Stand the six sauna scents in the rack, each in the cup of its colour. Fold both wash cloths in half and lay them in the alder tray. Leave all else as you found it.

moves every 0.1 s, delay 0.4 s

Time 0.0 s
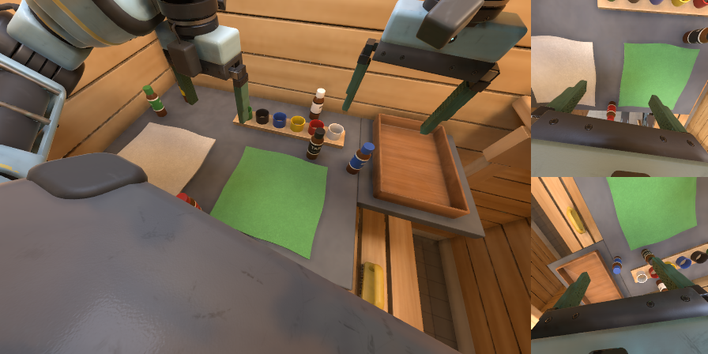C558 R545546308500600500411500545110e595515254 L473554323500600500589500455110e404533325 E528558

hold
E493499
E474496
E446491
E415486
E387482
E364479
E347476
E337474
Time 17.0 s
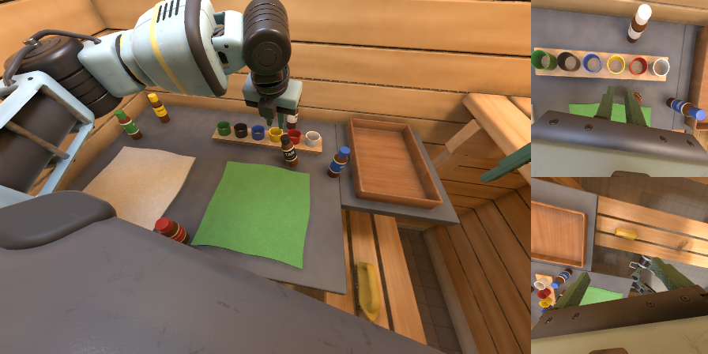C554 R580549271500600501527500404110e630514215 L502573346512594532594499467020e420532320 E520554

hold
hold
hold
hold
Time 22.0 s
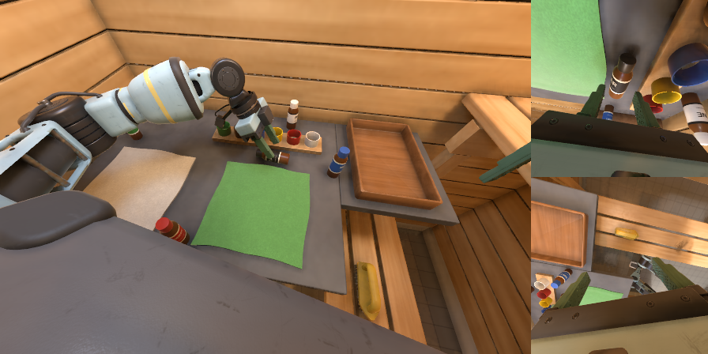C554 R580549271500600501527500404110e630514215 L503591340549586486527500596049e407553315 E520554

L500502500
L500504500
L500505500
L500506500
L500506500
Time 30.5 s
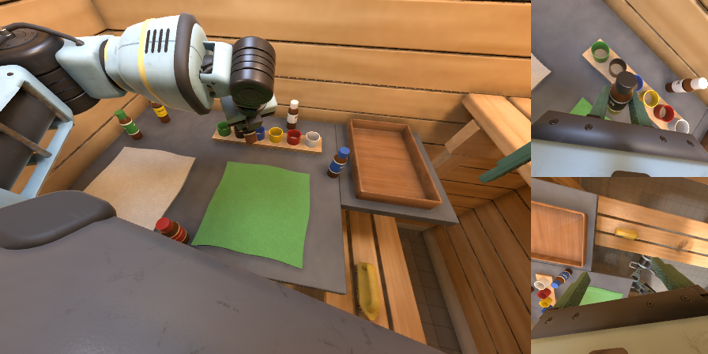C554 R580549271500600501527500404110e630514215 L484576350485583554594494534033e415529318 E520554

L494496509510510502500
L494498508509510503500
L495494509510509503500
L495497509510509503500
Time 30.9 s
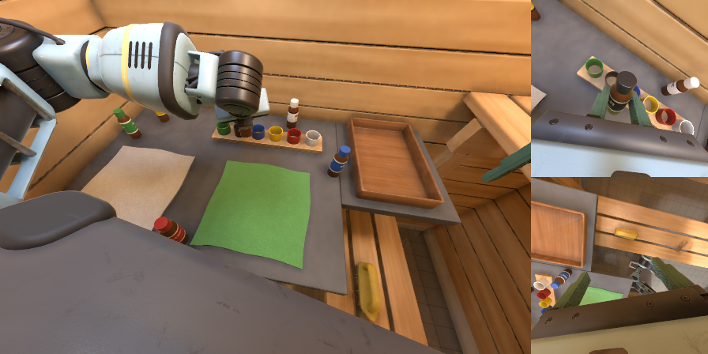C554 R580549271500600500527500404110e630514215 L481574354491573567598494520033e409528317 E520555

L496498509509509502500
L495502511508507502500
L496506514506505502500
L498510514504503501500
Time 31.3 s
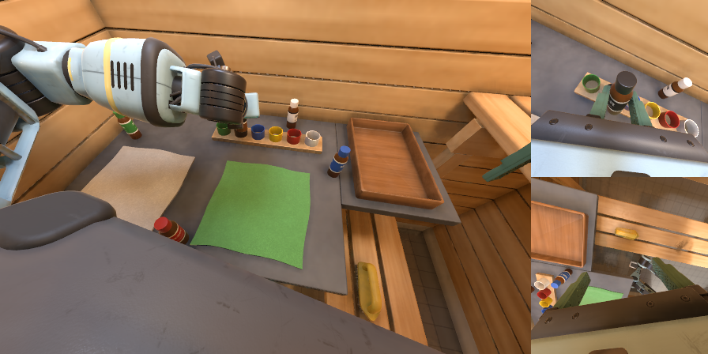C554 R580548271500600501527500404110e630514215 L478572358498563578600496505033e403528314 E520554

L500510512
L500508509
L500505506e500499500
L500502502500501500500
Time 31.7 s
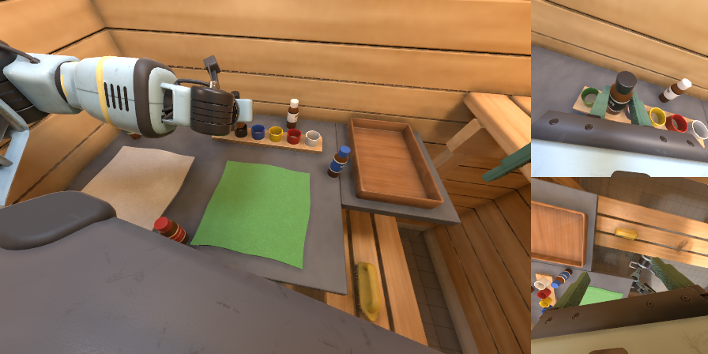C554 R580548271500600501527500404110e630514215 L477573363505553585600500494033e398530313 E520554

hold
hold
hold
hold
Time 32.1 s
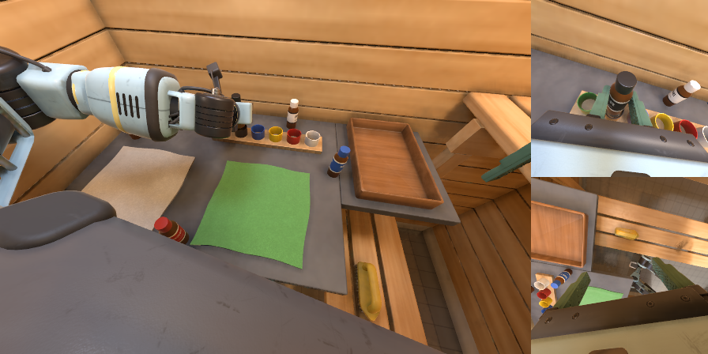C554 R580549271500600500527500404110e630514215 L476578367506552585600500493033e398533313 E520555

L500499500
hold
L501499500
hold
L500499500
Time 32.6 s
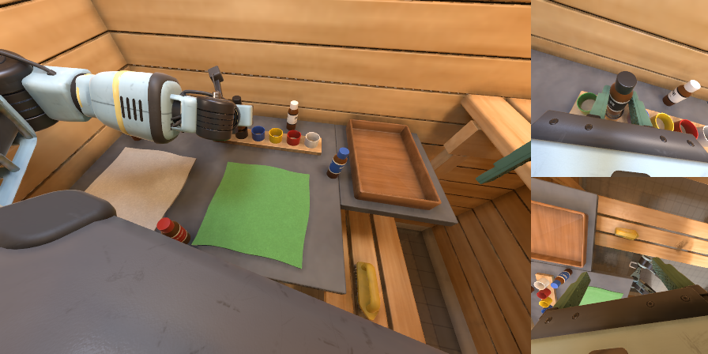C554 R580550271500600500527500404110e630514215 L477579368507552585600500492033e398533313 E520554

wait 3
L500501500
L500503500
L500505500
L500505499
L500505499
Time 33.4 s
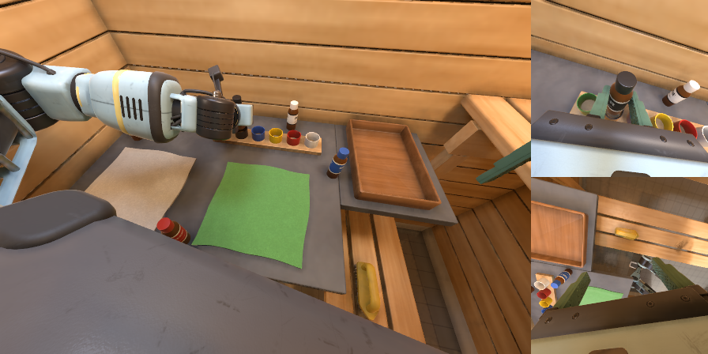C554 R580550271500600500527500404110e630514215 L477578368507552585600500492033e398533313 E520554

L500505499
L500505500
L500505500
L500506500
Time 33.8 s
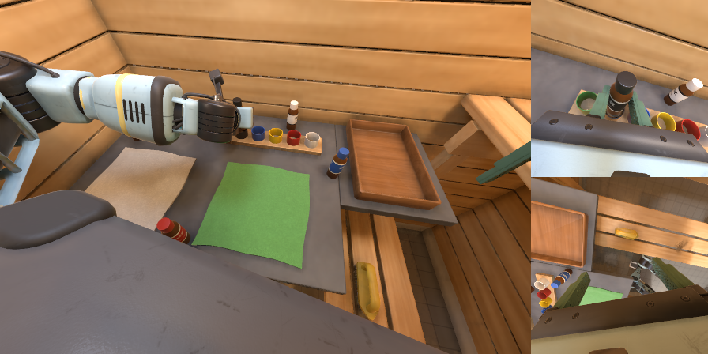C554 R580550271500600500527500404110e630514215 L477580368507552585600500492033e398534313 E520554

L500505500
L500505500
L500505500
L500505500
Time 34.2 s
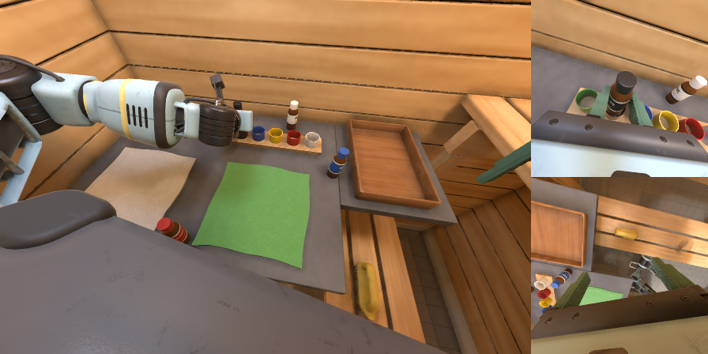C554 R580550271500600500527500404110e630514215 L477583367507552585600500492033e398535313 E520554

L500505500
L500505500
L500504500
L500503500
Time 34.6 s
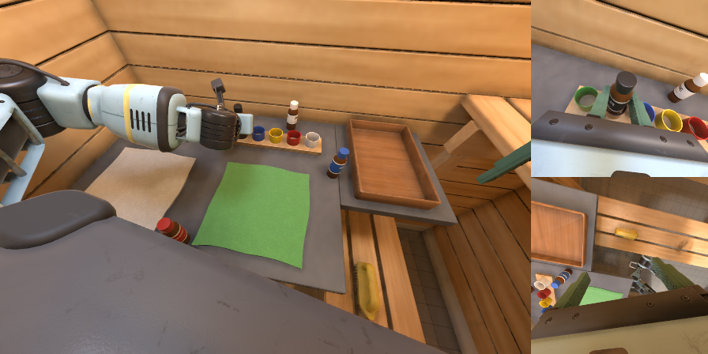C554 R580550271500600500527500404110e630514215 L477585367507552585600500492033e399537313 E520554

Le502498501
hold
L500500500500500500500
hold
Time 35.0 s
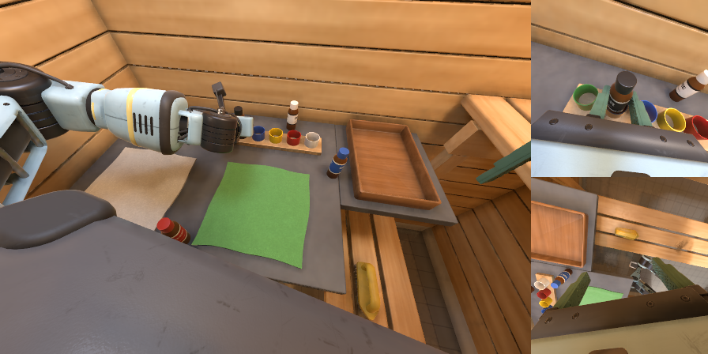C554 R580550271500600501527500404110e630514215 L477587367507552585600500492033e399538314 E520554

hold
hold
hold
hold
L500500500500500500529
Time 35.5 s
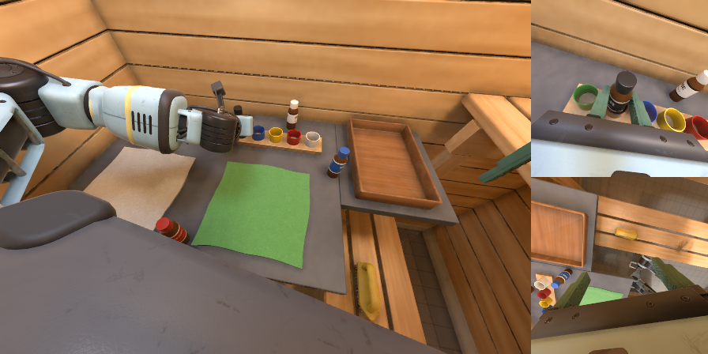C554 R580549271500600501527500404110e630514215 L476586367507552585600500492033e399537313 E520554

hold
hold
hold
hold
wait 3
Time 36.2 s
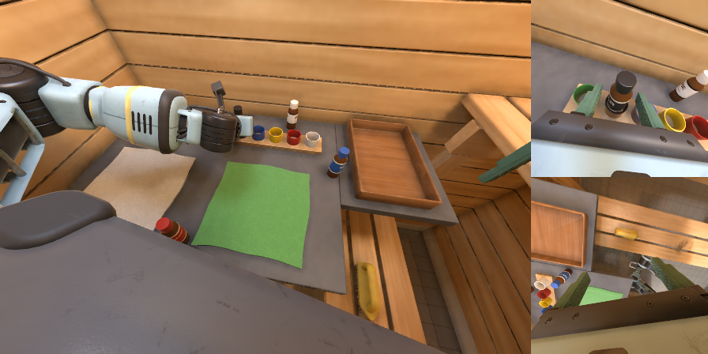C554 R580549271500600500527500404110e630514215 L476586367507552585600500492062e399537313 E520554

L500499497
L500496493
L499492487
L499488480499500500500
L503484472498501501500
L509481468496502502500
L522483471492504503500
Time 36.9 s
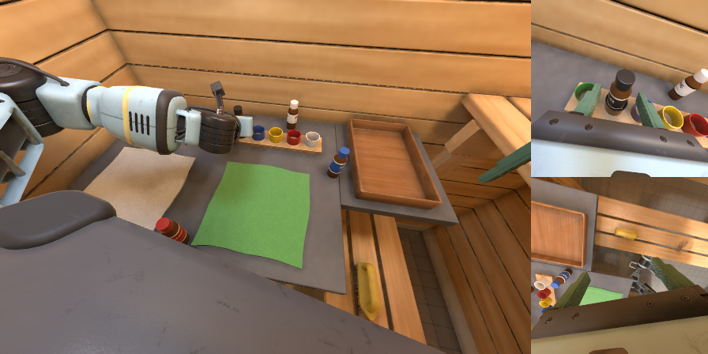C554 R580549271500600500527500404110e630514215 L476585365507552585600500492062e399536313 E520554

L535486476488507503500e527482509
L542488480486508504500e533481511
L543489481486508504500e536483510
L541492480486508505500e535488508
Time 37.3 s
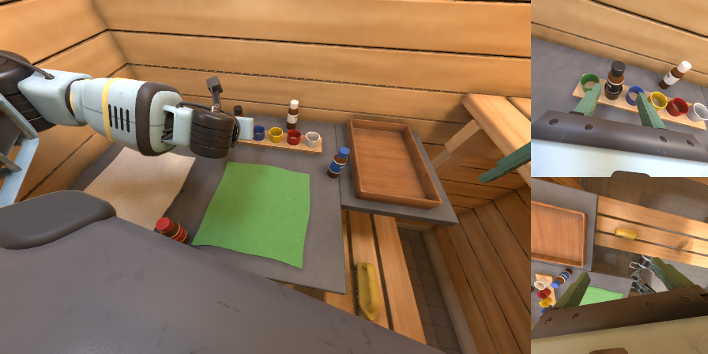C554 R580549271500600500527500404110e630514215 L479578353508556583599501490062e399534313 E520554

Re500495498 L542487481486508504500e536486505
L541491481485508504500e536490504
Re500501500 L541491481486509504500e536492502
L541489481486509504500e538493501
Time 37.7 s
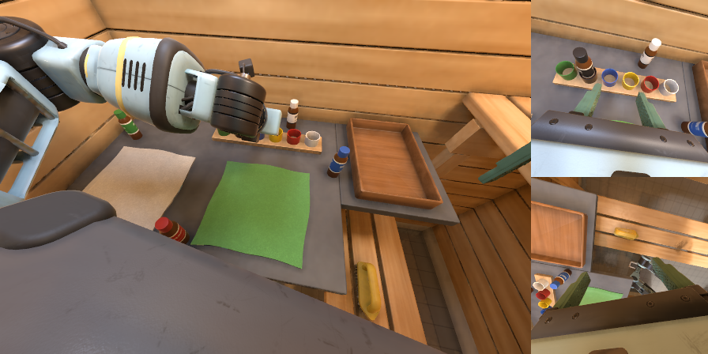C554 R580549271500600501527501404110e630514215 L499573344513573567597504476062e415526318 E520555

Re500502501 L542492480486508504500e540495499
L544497482488507503500e543497497
L545504484489506503500
L543508489493505502500
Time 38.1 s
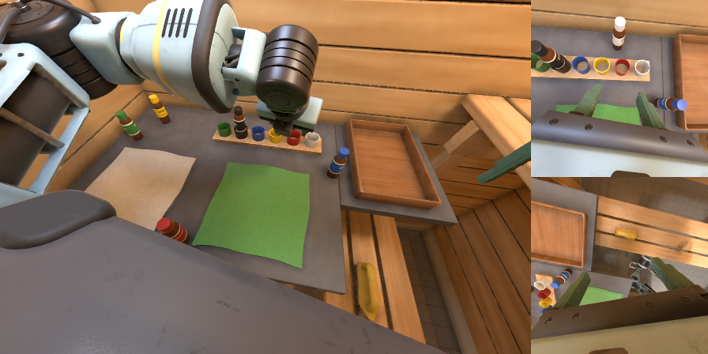C554 R580550271500600500527500404110e630514215 L514569336516585551594504465062e427523319 E520555

L539516493495503501500
L532517497
L524516499
L515511500
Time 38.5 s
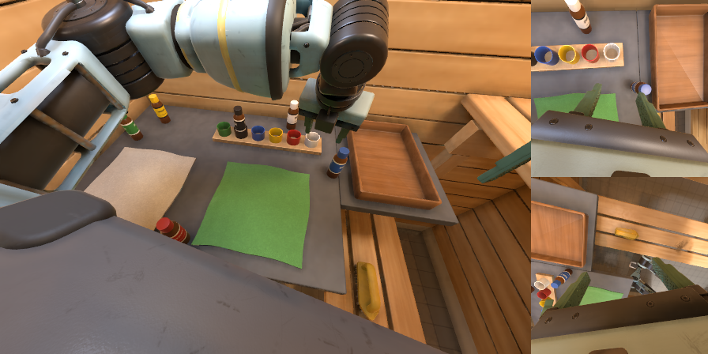C554 R580550271500600501527500404110e630514215 L533569329515593533590501456062e446521318 E520554

L508507500
L504503500
hold
hold
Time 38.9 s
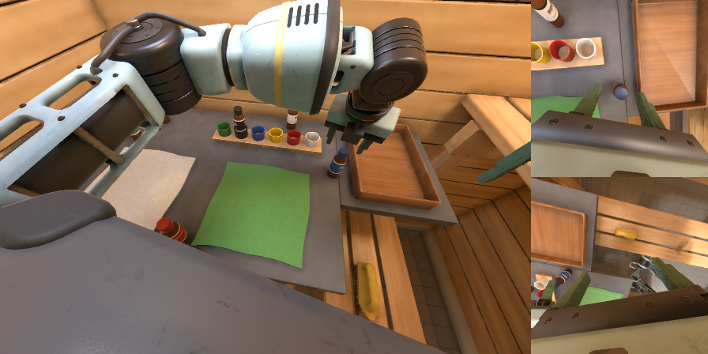C554 R580550271500600500527500404110e630514215 L546576328515594530589500454062e460526316 E520554

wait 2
L500502501
L500505501
L499511500e499503501
L499515500500501500500e499504501
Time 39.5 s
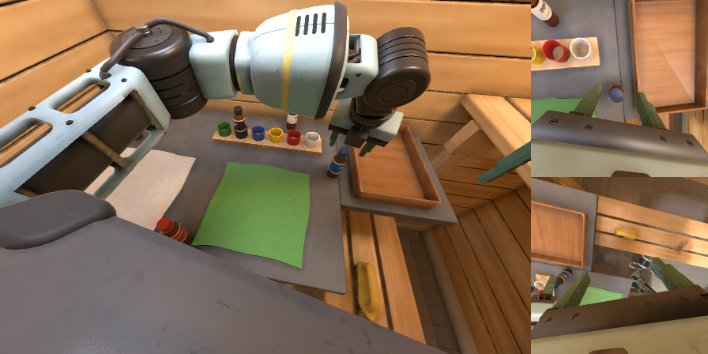C554 R580550271500600500527500404110e630514215 L547577328515594530589500454062e462527315 E520554

L499519500
L499521500
L498523500
L499518500
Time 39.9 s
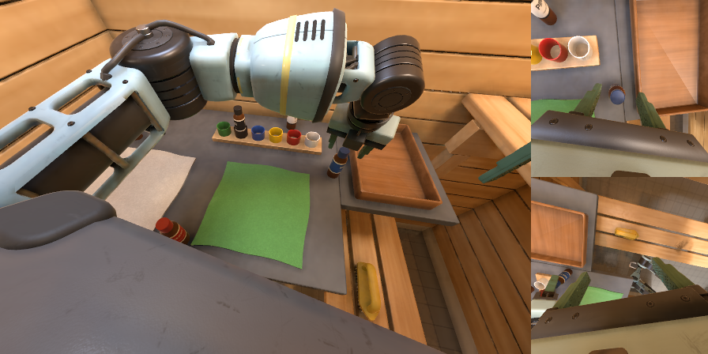C554 R580549271500600500527500404110e630514215 L547580328515594530589500454062e462528315 E520555

L500512500
L500507500
hold
hold
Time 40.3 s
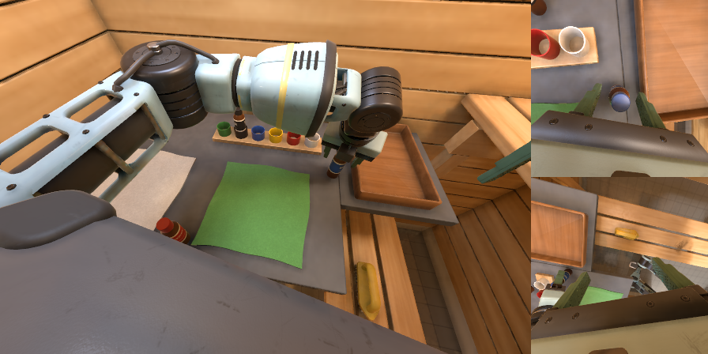C554 R580550271500600500527500404110e630514215 L547589328515594530588500453062e461532316 E520554

L500500500
hold
hold
hold
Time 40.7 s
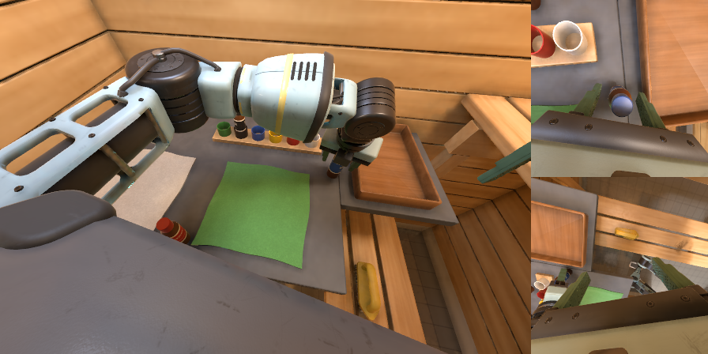C554 R580550271500600501527500404110e630514215 L547591328516594530588500453062e461535316 E520554

hold
L500501500
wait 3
L500500500500500500460
L500500500500500500460
L500500500500500500460
L500500500500500500460
L500500500500500500466
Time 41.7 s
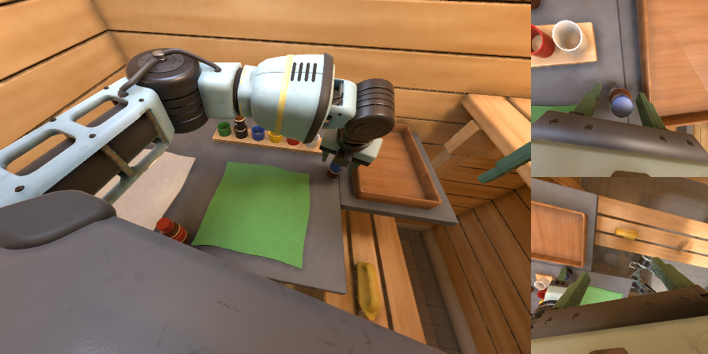C554 R580550271500600500527500404110e630514215 L547592328516594530588500453062e461535316 E520554

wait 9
L500499500
L500497500
L500495500
L500493500
L500492500
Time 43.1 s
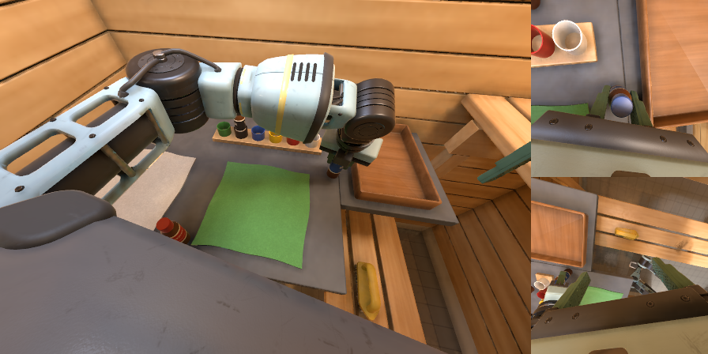C554 R580550271500600500527500404110e630514215 L547592328516594530588500453033e461535316 E520554

L500491500
L499492500
L499492500
L500494500
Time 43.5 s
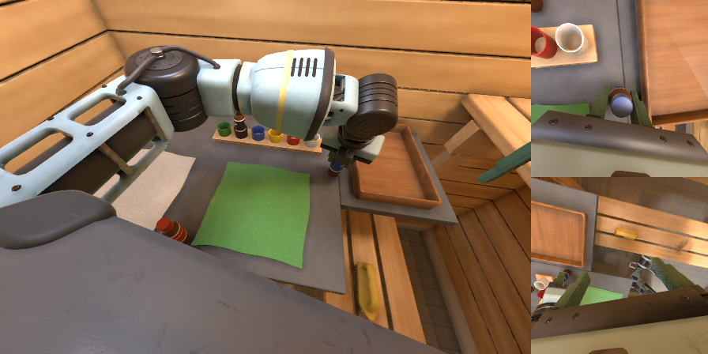C554 R580550271500600500527500404110e630514215 L547589328516594530588500453033e461534316 E520554

L501496500
hold
hold
hold
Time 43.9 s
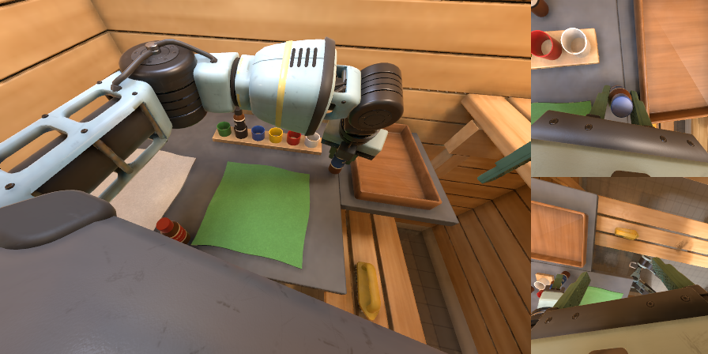C554 R580550271500600500527500404110e630514215 L546586328516594530588500453033e461532316 E520554

L498498500
L496495501
L494489502e495491501
L491485504e491488502
L485482507500499500500
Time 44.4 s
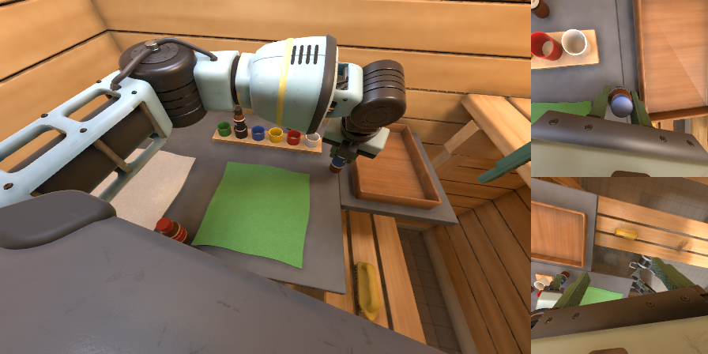C554 R580550271500600500527500404110e630514215 L547586328516594530588500453033e461532316 E520554

L479482511500498500500
L472484516500496500500
L466491520500494500500
L463495522500493500500e468497506
